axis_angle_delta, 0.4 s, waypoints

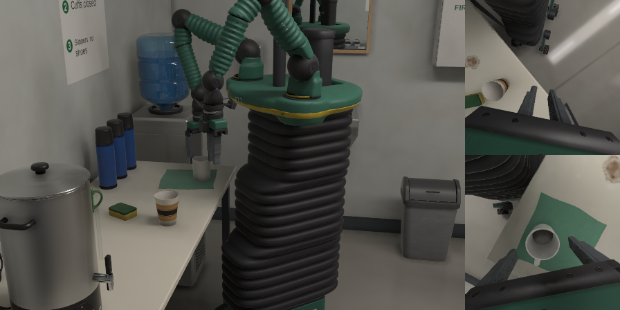R 219 -331 128, 0 0 -100, 99 15 0, 109. L 411 202 288, 0 0 -100, 0 100 0, 26. Base. Camera 1146 1734 875, -44 -84 -32, -88 47 -1

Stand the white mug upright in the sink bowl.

right position: -0.3 0.0 -7.6; rotation: -0.26 -0.59 -0.77 0.7
left position: 0.0 0.0 0.0
base: 0.0 0.0 0.0
